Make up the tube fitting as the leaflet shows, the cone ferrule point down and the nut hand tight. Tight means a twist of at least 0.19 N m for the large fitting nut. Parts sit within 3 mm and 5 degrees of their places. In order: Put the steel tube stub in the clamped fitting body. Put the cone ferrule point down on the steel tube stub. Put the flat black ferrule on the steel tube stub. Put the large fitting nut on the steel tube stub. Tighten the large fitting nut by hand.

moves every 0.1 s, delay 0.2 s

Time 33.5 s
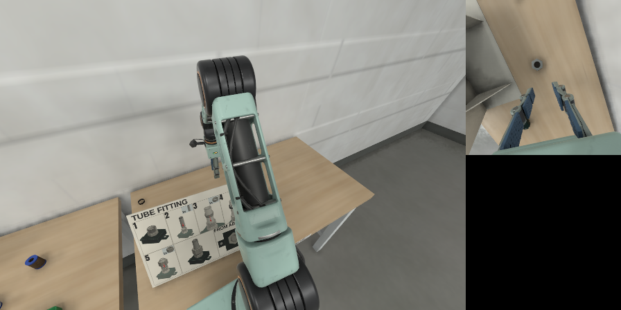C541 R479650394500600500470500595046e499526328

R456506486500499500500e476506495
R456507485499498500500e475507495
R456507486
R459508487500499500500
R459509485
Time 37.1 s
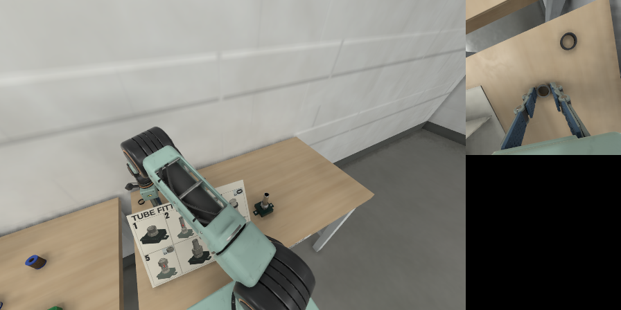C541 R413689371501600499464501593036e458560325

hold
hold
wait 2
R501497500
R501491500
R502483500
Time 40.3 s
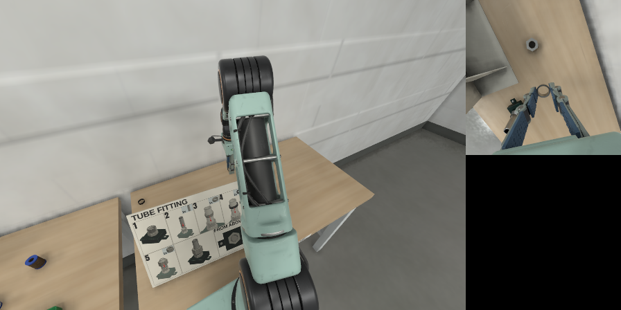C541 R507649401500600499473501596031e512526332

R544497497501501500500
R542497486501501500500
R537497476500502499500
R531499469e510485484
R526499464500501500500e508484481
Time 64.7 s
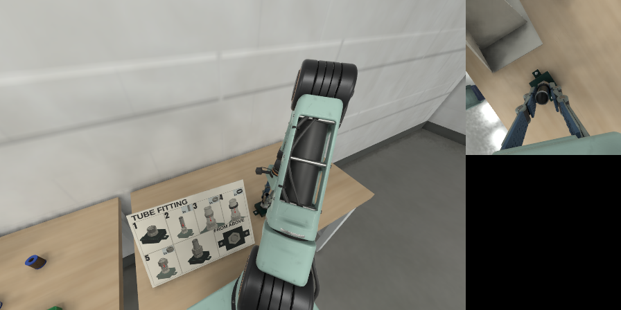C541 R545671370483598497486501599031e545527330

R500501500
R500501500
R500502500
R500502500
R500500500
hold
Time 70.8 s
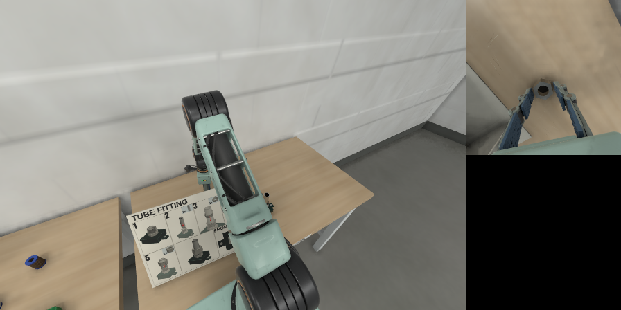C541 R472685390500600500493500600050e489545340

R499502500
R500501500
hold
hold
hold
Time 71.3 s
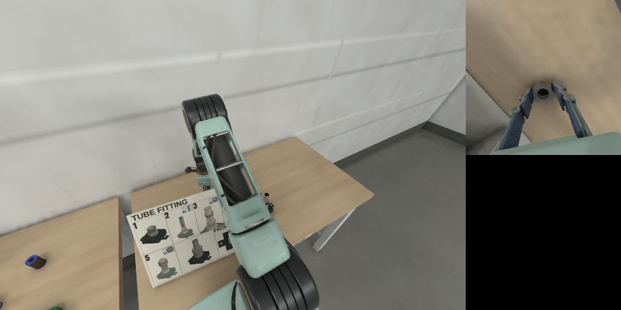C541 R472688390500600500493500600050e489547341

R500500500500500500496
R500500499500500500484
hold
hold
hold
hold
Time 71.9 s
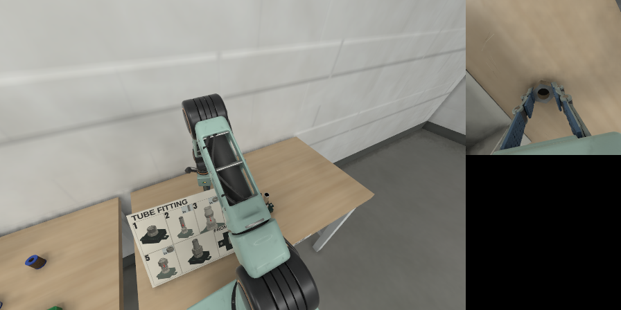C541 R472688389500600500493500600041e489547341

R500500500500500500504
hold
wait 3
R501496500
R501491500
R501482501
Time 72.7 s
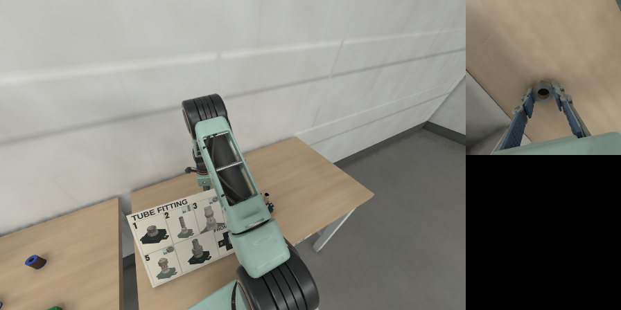C541 R472687389500600500493500600041e489547340

R503473501500499500500e504482490
R509465504500497500500e509477488
R516461506500494500500e516476489
R524463509499490500500e522478492
R530467512499488500500
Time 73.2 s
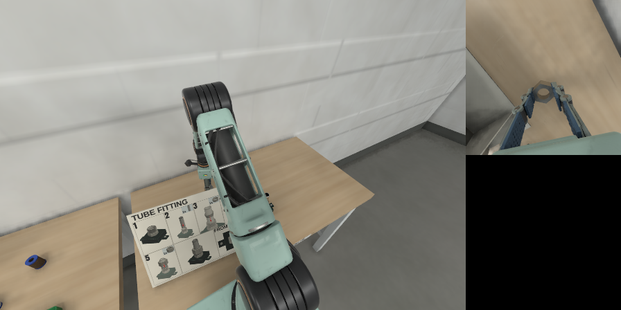C541 R475674391500600501490499599041e491539337

R535474516500488500500
R539479518500488500500
R540483517500488500500
R541485517500488500500
R541486517500488500500
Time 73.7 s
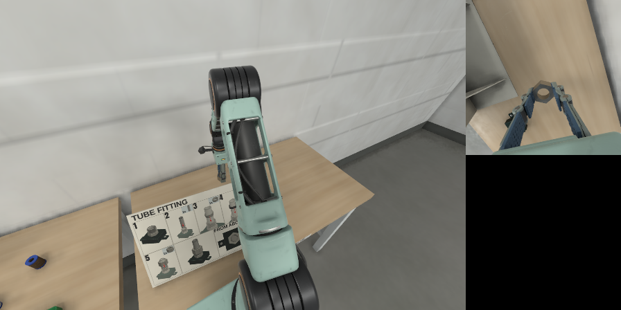C541 R496658399500600500466500594041e508530335

R542487516500489500500
R542487510500489500500
R543487503500488500500
R542489492500488500500
R540492481500488500500
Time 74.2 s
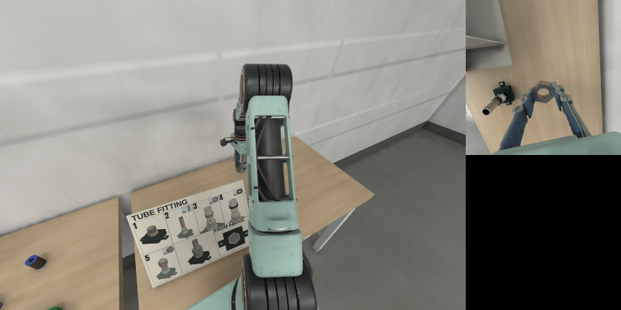C541 R519651406500600500445500584041e523528335

R534494471500488500500
R528495464500488499500e512481477
R524498460500488499500e509481476
R521499458499489500500e510483476
R520500459499490500500
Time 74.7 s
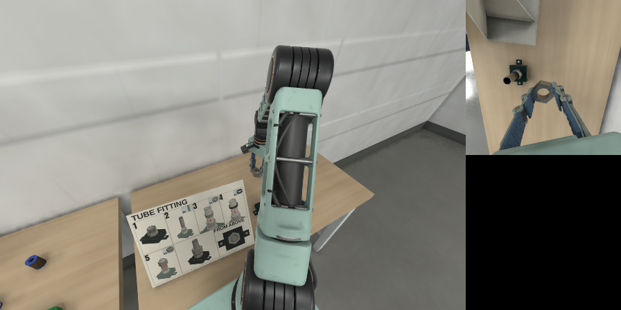C541 R537648389500600501427500569041e533519324

R518502460499492500500
R512509470499496500500
R506516481
R502516491
R500511496
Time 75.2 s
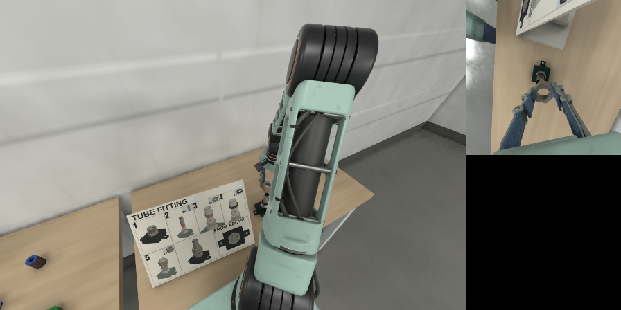C541 R545652372500600500420500560041e537514316

R499506498
hold
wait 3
R500501501
R500502500
R499504500
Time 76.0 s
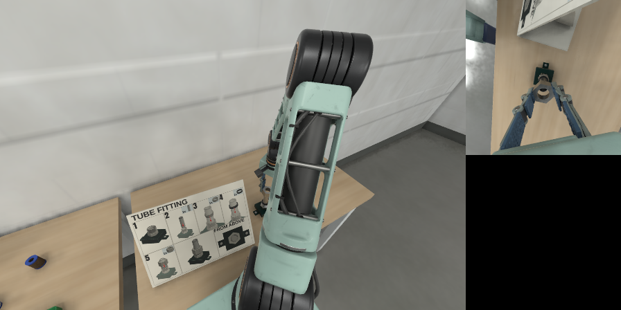C541 R545655370500600500420500560041e537515318

R499505499
R499506499
R499507499501500500500
R500507500
R500507500
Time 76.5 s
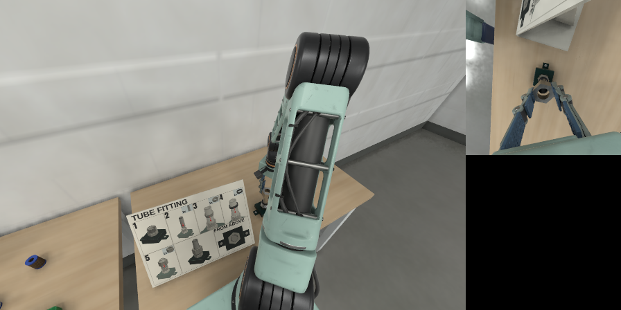C541 R544658370500600500420500560041e538517320

R500506500
R500505500
R500504500
R500503501
hold
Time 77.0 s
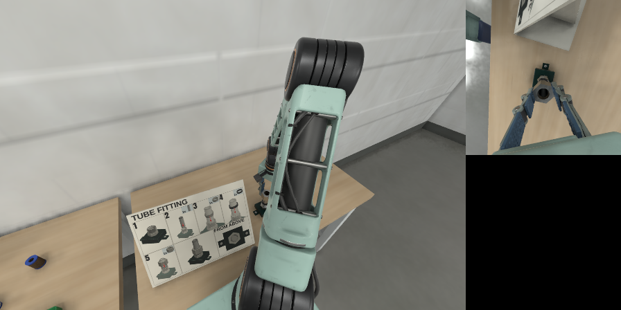C541 R544661370500600500420500560041e538518322

R499500500
hold
hold
hold
hold
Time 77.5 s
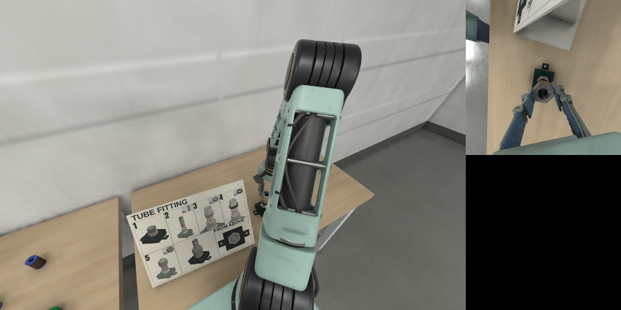C541 R544662370500600500420500560041e538519322

R500500499
hold
R500500499
R500500499
R500501499
R500502499
R500503500
R500500500
hold
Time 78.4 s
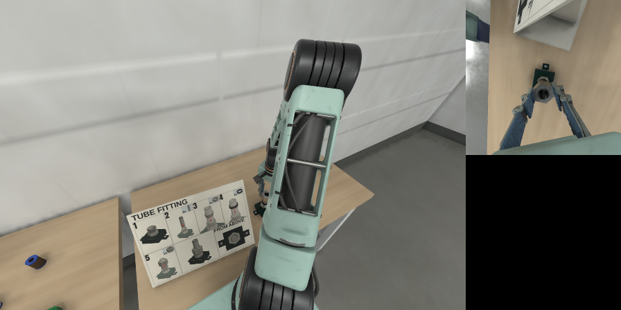C541 R544662370500600501420500560041e538519323

hold
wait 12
R500501501
hold
R500501500
hold
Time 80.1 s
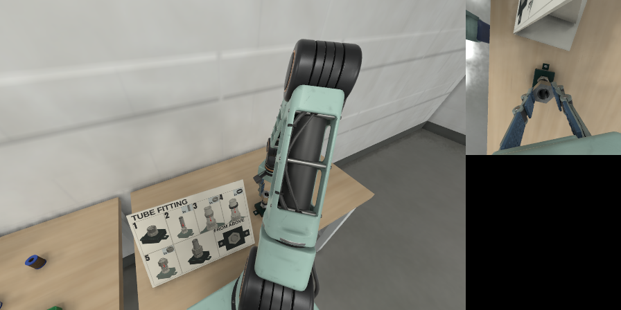C541 R544662370500600500420500560041e538519322

hold
R500502501
R501502500
R500501499
R499501499
R498502500
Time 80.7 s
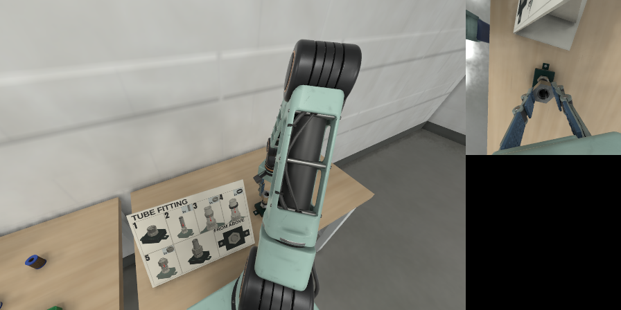C541 R544662370500600501420500560041e538519322

R499501501
hold
R500502502
hold
R501501500
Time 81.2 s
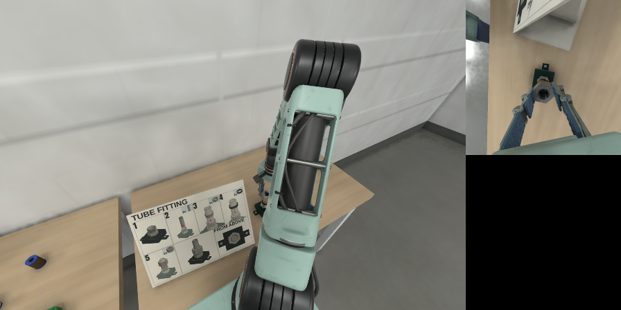C541 R544662371500600501420500560041e538519323

hold
R501501500
R501502500
R501501499
R501501498
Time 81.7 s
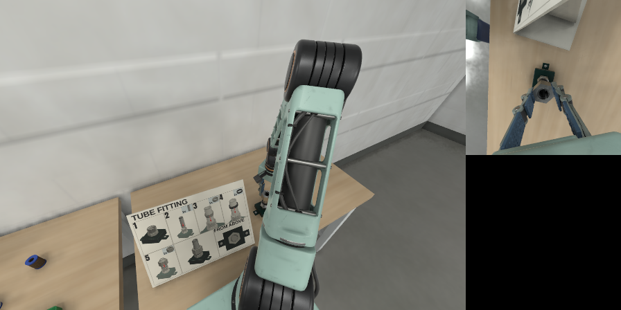C541 R544662370500600501420500560041e539519323

R500502498
hold
R499501498
R499501498
R498502499
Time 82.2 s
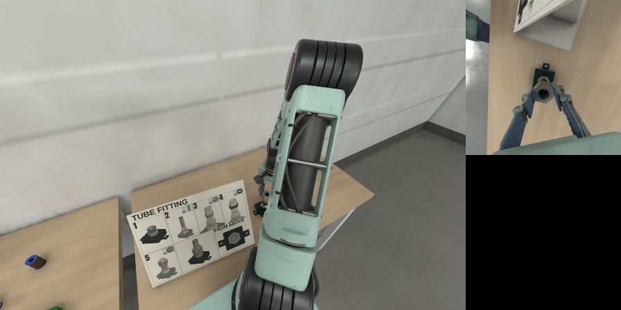C541 R544662370500600501420499560041e539518322

hold
R498501499
R498501500
R498502501
R499501503
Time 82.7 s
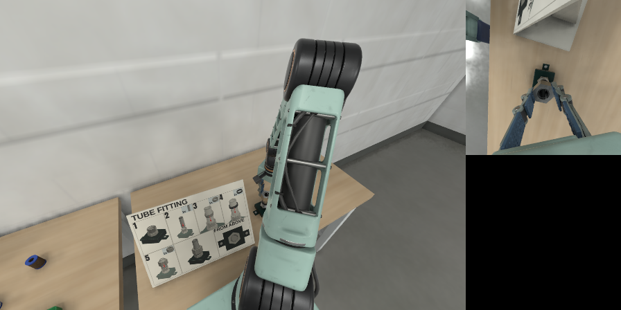C541 R544662370500600500420500560041e538518322

R500501503
R501502503
R501501503
R501501503
R501501502
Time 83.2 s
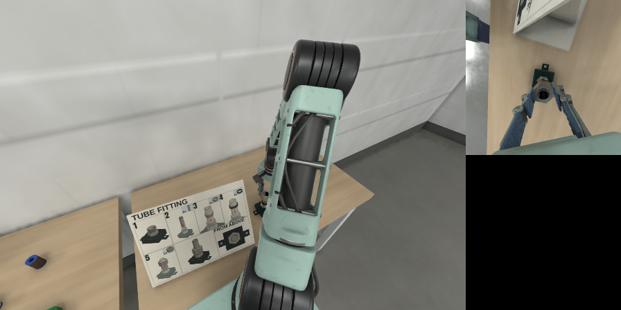C541 R544662371500600500420500560041e538519323

R502501501
R502501500
R502501499
R503502499
hold
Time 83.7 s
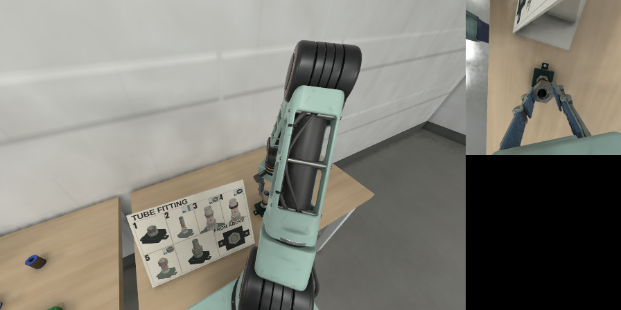C541 R544662371500600500420500560041e539519323

R502501499
R500501499
hold
hold
R501501500
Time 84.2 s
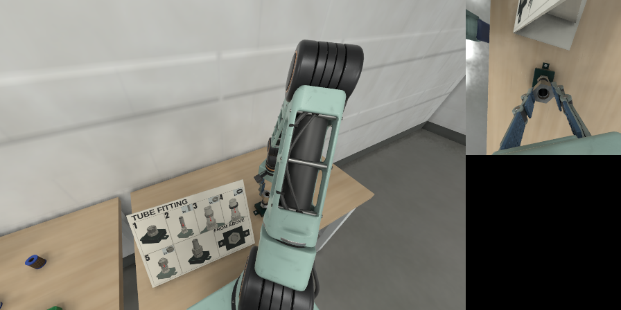C541 R545662371500600500420500560041e539519322

hold
R501501499
R501501498
R502502498
R501501497
hold
R500502498
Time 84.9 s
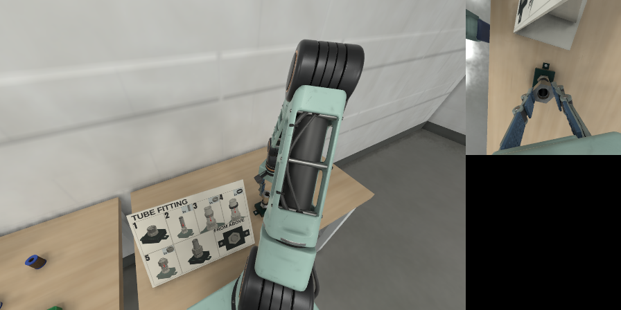C541 R545662370500600501420499560041e539519322

R499502498
R498501498
R499501498
R500500500
R501500500
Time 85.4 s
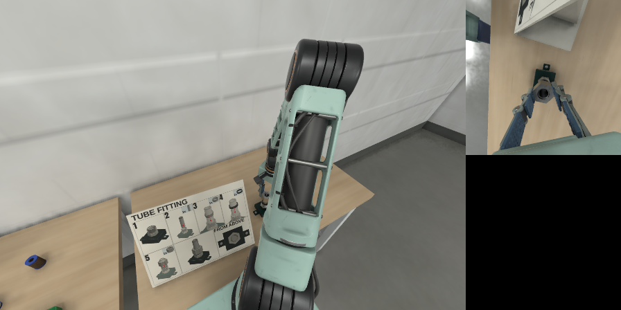C541 R544663369500600500420500560041e539519322

R500501500
R500502500
hold
R500501500
R500502500
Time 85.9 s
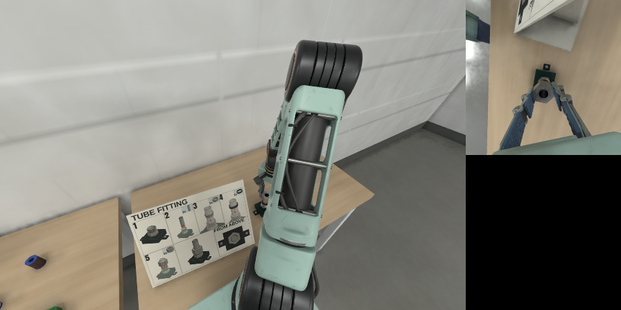C541 R544663369500600500420500560041e539519323

R500502500
R500501500
R500501500
R500502500
hold
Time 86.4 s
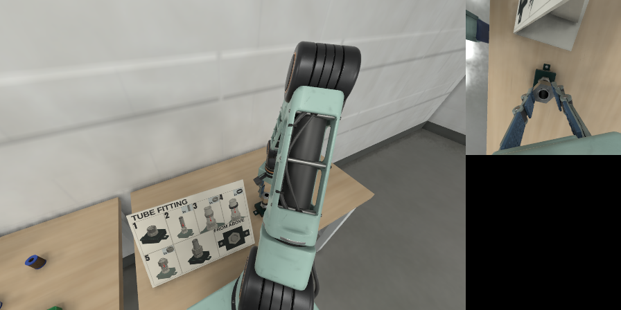C541 R544664369500600500420500560041e539520323

R500501500
R500501500
R500502500
hold
R500501500
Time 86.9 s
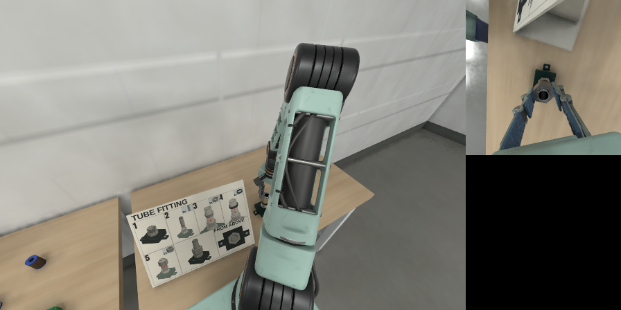C541 R544665369500600500420500560041e539520324

R500502499
hold
R500502500
hold
R500502500
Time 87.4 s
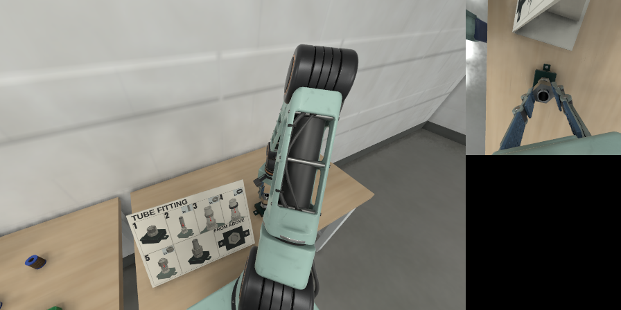C541 R544666369500600500420500560041e539521325

hold
R500501499
R500501499
R500502500
R500502500
